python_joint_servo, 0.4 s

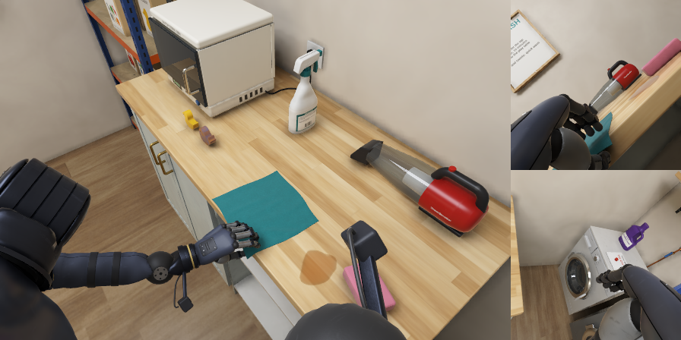R joints 111 7 -92 89 -106 86 -97, 546 74 1253, 0 0 -100, 100 0 0, 96, tips 15 -12 123, 21 106 124, 4 106 125, -13 107 122, -28 104 102. L joints -48 -1 21 115 53 19 -42, 291 434 905, 60 45 -66, -61 -27 -74, 30, tips 15 -25 125, 21 -69 126, 4 -70 125, -12 -69 122, -28 -72 109. Torso joints 818. Camera 410 14 1651, -14 67 -73, 99 15 -5
right.servo_j([1.935, 0.121, -1.603, 1.551, -1.850, 1.500, -1.697])
right.gripper.move(0.096)
right.move_thumb(0.015, -0.012, 0.123)
right.move_index(0.021, 0.106, 0.124)
right.move_middle(0.004, 0.106, 0.125)
right.move_ring(-0.013, 0.107, 0.122)
right.move_little(-0.028, 0.104, 0.102)
left.servo_j([-0.837, -0.015, 0.358, 2.013, 0.929, 0.336, -0.731])
left.gripper.move(0.030)
left.move_thumb(0.015, -0.025, 0.125)
left.move_index(0.021, -0.069, 0.126)
left.move_middle(0.004, -0.070, 0.125)
left.move_ring(-0.012, -0.069, 0.122)
left.move_little(-0.028, -0.072, 0.109)
torso.move(0.818)

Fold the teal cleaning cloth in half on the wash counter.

left.servo_j([-0.858, -0.014, 0.353, 2.031, 0.938, 0.344, -0.735])
left.gripper.move(0.015)
left.move_thumb(0.015, -0.033, 0.125)
left.move_index(0.021, -0.059, 0.126)
left.move_middle(0.004, -0.063, 0.125)
left.move_ring(-0.012, -0.061, 0.122)
left.move_little(-0.028, -0.064, 0.109)
